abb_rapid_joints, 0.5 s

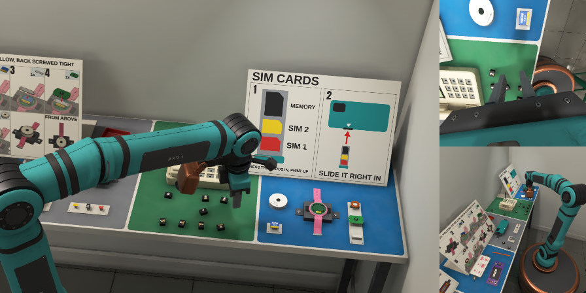R joints 27 -7 113 0 75 -158, 517 -233 88, 0 1 -100, -75 -66 0, 28. Camera -457 -722 1312, 63 35 -69, 50 -87 2
MoveAbsJ [27.2,-7.2,112.6,0.3,74.6,-158.3], vmax, fine, tool0;
g_MoveTo 28.3;

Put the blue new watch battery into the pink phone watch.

MoveAbsJ [34.7,0.7,108.6,0.0,70.8,-149.1], vmax, fine, tool0;
